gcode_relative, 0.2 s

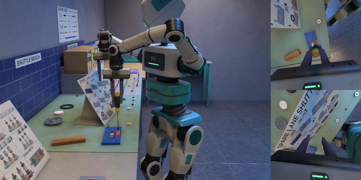R 380 -170 250, 0 1 -100, -97 26 0, 54. L 444 104 190, 0 0 -100, -80 60 0, 29. Base. Camera 1031 1238 565, -51 -83 -24, -85 52 -1

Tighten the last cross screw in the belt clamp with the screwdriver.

T2 G91 G1 X-0.1 Y0.2 Z-4.7 A-0.1 B-0.2 C12.8 S0.0
